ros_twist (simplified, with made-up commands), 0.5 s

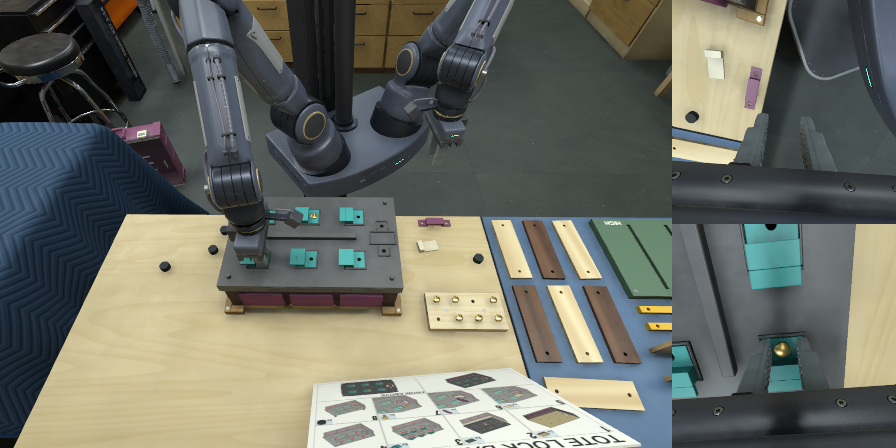R 293 -448 147, 0 0 -100, 81 -59 0, 24. L 318 22 202, 0 0 -100, -90 44 0, 30. Base. Camera 692 -527 770, -49 33 -81, 57 82 -1

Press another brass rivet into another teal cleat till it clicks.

right_twist: {linear: {x: 0.051, y: 0.048, z: 0.064}, angular: {x: -0.01, y: -0.01, z: 0.00}}
right_gripper: {position: 0.032}
left_twist: {linear: {x: 0.000, y: 0.000, z: 0.000}, angular: {x: 0.00, y: 0.00, z: 0.00}}
left_gripper: {position: 0.030}
cmd_vel: {linear: {x: 0.000, y: 0.000}, angular: {z: 0.000}}
